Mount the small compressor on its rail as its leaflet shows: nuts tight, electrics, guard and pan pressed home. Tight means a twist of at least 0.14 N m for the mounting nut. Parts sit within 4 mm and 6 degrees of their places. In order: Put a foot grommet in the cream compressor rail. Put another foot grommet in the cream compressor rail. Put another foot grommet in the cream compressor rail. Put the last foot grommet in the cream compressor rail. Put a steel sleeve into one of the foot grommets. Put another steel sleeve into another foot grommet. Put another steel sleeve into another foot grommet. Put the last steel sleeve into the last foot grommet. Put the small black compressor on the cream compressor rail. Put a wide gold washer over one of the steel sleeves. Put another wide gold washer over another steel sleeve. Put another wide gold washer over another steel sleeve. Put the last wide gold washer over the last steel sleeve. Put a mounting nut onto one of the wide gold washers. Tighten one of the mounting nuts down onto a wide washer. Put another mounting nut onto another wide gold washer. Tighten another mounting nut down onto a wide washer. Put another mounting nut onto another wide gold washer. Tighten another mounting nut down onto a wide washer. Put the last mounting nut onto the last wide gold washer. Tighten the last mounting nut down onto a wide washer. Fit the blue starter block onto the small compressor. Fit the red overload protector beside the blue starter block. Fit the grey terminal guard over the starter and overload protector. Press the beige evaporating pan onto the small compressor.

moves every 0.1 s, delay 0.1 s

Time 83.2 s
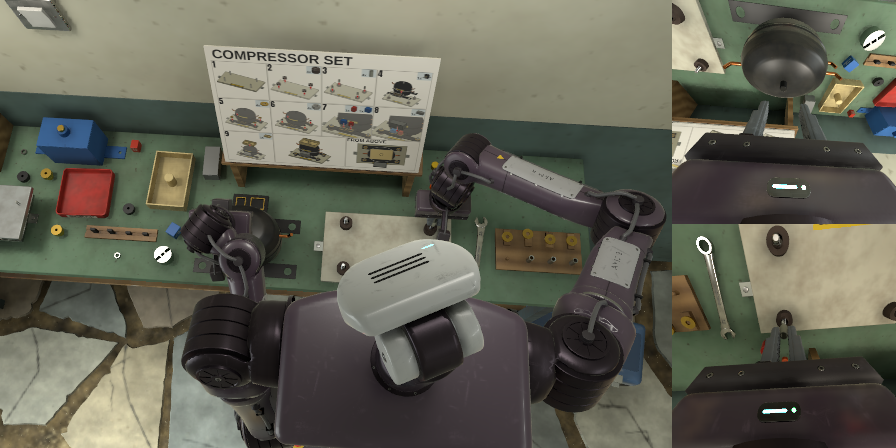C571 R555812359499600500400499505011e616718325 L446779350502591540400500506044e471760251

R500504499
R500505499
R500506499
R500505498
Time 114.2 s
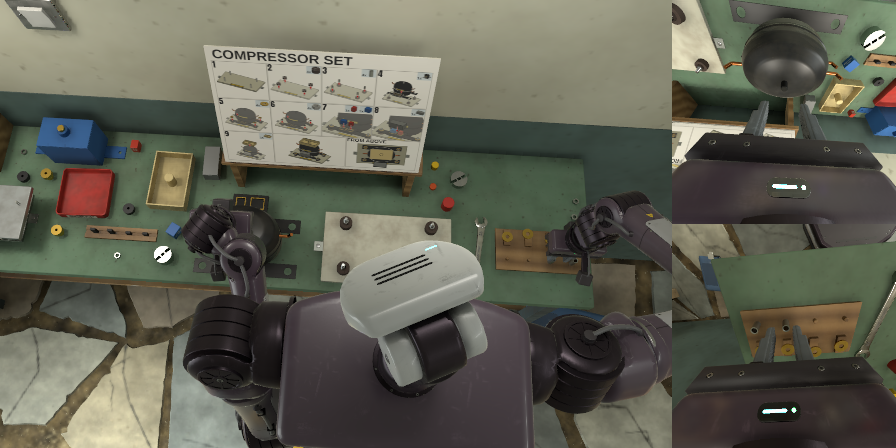C571 R624819340499600500400499505024e647702287 L447779350502591540400500506044e471760251

R499499499
hold
hold
hold
R498499500
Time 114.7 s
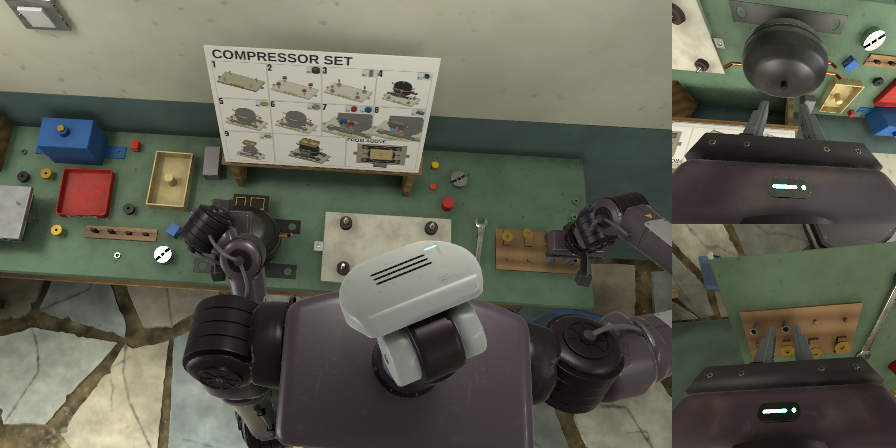C571 R625819340500600500400500505024e647702287 L447779350502591541400500506044e471760251

hold
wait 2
R498500499
R497502499e498499506
R497504499
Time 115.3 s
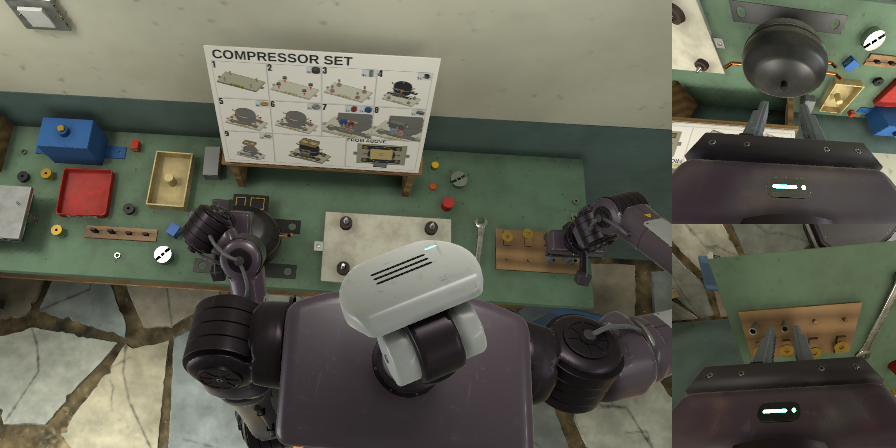C571 R624819340500600500400500505024e647702288 L447779350502591541400500506044e472759251

R498503500
R498505499
R498506500
R499507499
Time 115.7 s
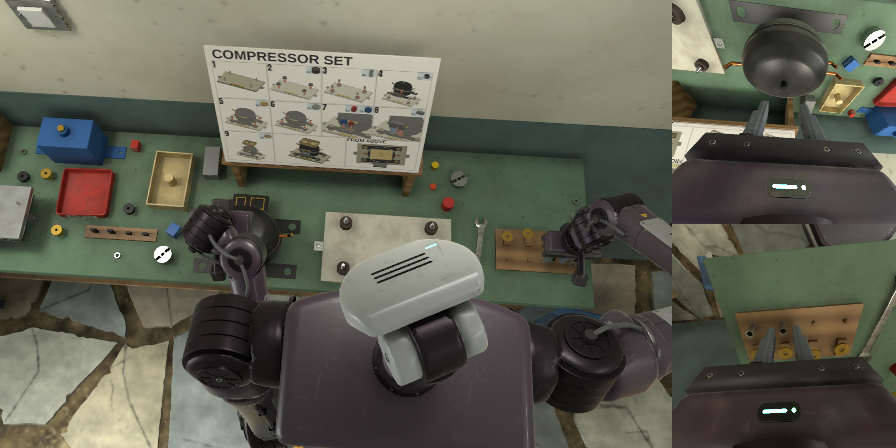C571 R623821340500600500400500505024e647702289 L447779350502591540400500506044e472759251

R499506499
R499503499
hold
hold
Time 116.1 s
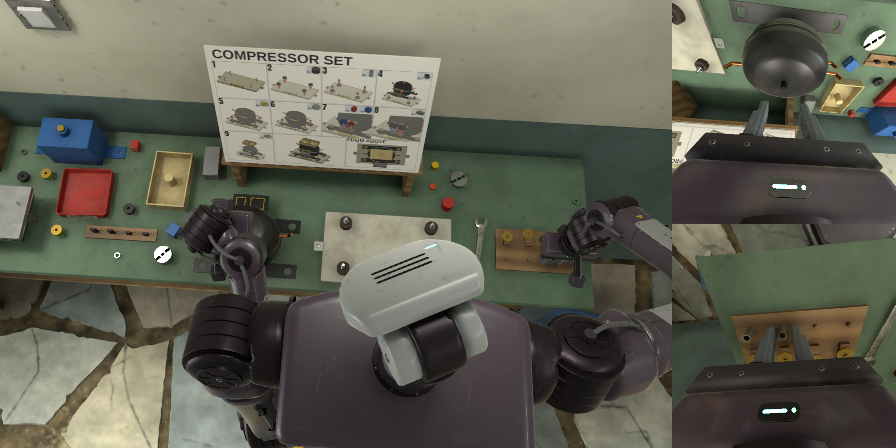C571 R623824340499600500400500505024e646704290 L447779350502591540400500506044e472759251

R499499499500500500497
R499499499500500500496
R499499499500500500508
hold
R499499499500500500497
hold
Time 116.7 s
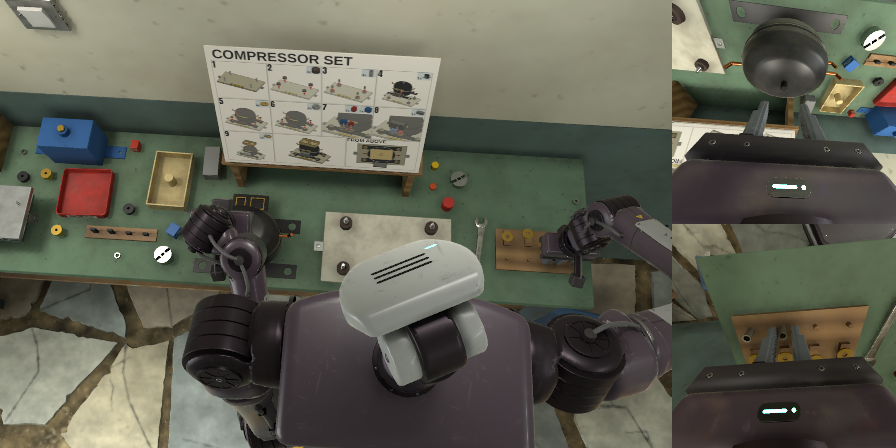C571 R623824340499600500400499505022e646704290 L447779350502591540400500506044e472759251

hold
hold
R499499500500500499497
hold
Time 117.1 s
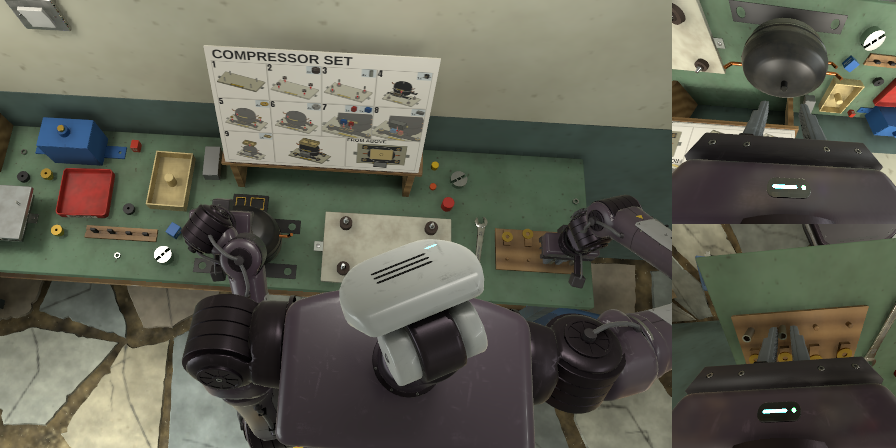C571 R623824340500600500400500505014e646704290 L447779350502591540400500506044e472759251

R499499499500500500497
hold
R498499499500500500497
hold
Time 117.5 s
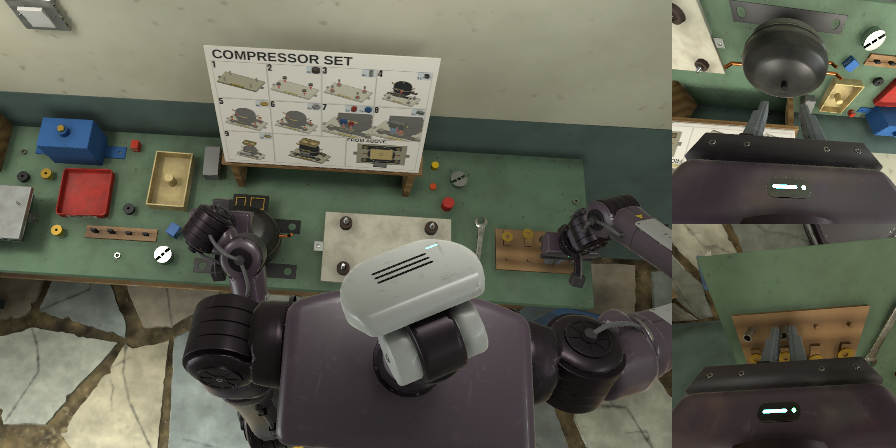C571 R624824340500600500400500505011e646704290 L447779350502591540400500506044e472759251

hold
hold
R498488499
R498476499
R497468499
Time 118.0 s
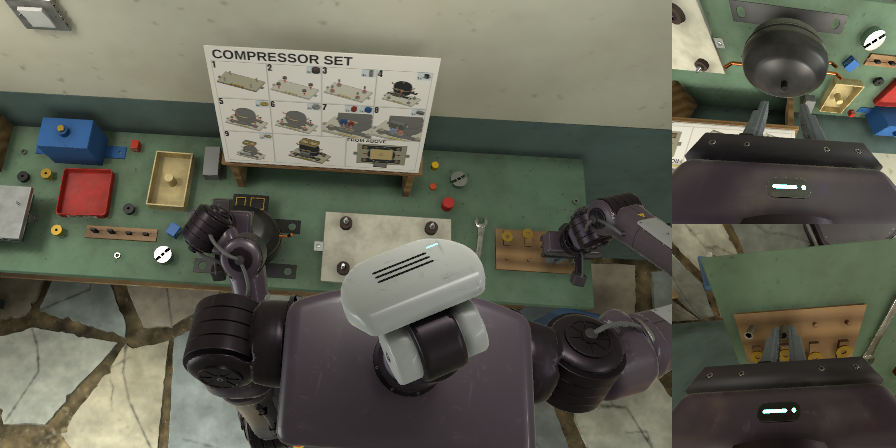C571 R623819340500600500400500505011e647702288 L447779350502591540400500506044e472759251

R495467498
R484477498500498500500
R472490498500495500500
R464496499500494500500
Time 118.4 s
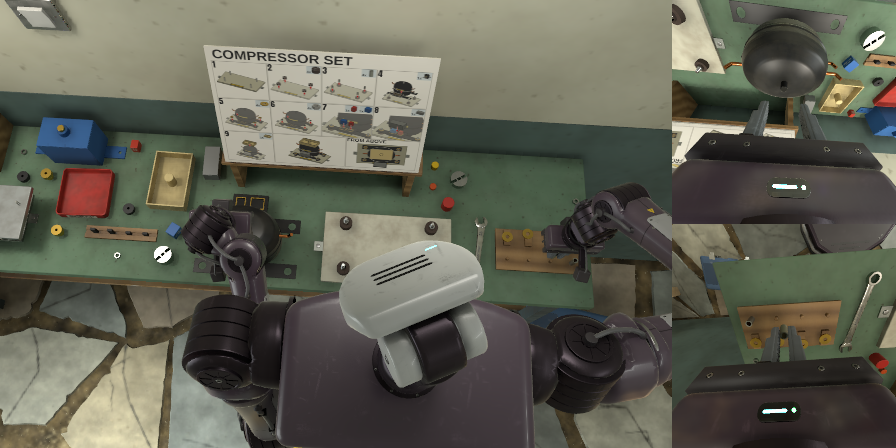C571 R618809340500600500400500503011e648699285 L447779349502591541400500506044e472759251

R462497498500495500500
R461497497500495500500e494505519
R461497497500494500500
R461497498500494500500
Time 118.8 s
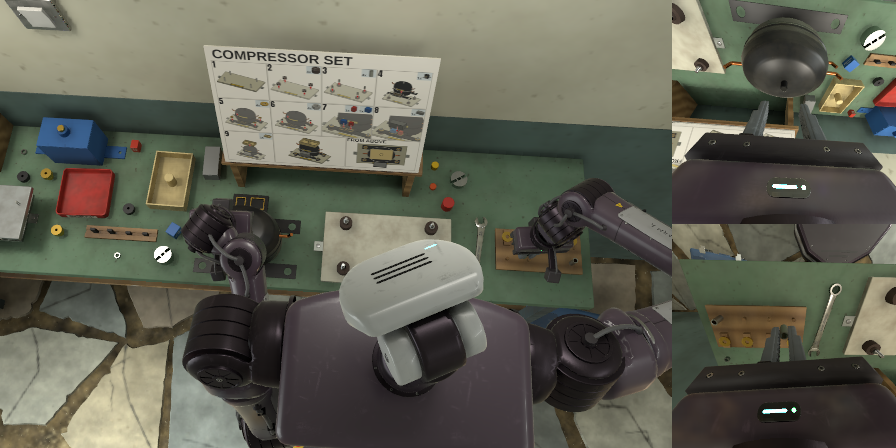C571 R599808339500600500400500493011e645702294 L447779350502591540400500506044e471760251

R461498497500494500500
R462499498500494500500
R462499498500495500500
R462498498500495500500
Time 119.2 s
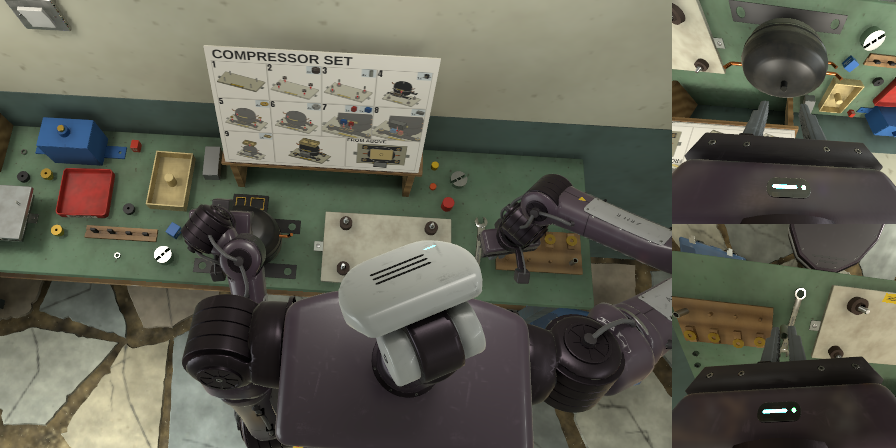C571 R585808339500600500401500485011e641705301 L447779350502591540400500506044e471760251

R462498497500494500500e481507527
R461498497500494500500
R461498497500494500500
R461499497500494500500
